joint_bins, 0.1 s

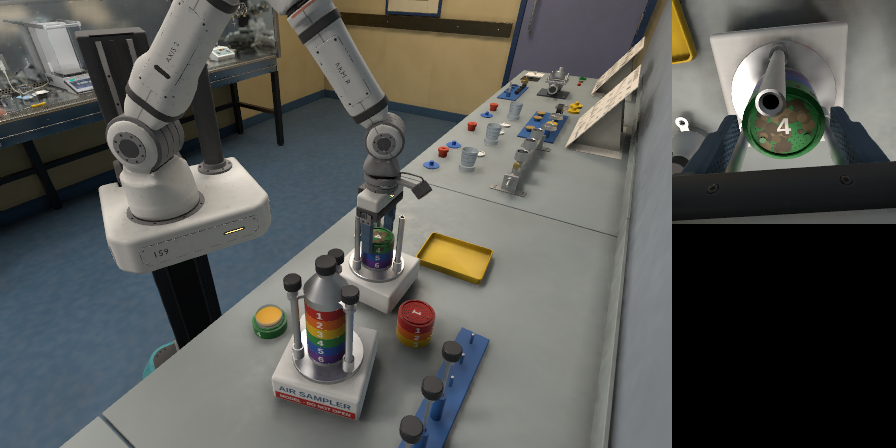R joints -50 32 115 0 34 25, 369 366 134, 0 0 -100, 42 -91 0, 81. Torso joints 556. Base. Camera 895 -47 613, -72 42 -56, 51 86 0

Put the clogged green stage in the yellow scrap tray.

128 128 128 128 128 128 154 128 128 128 128
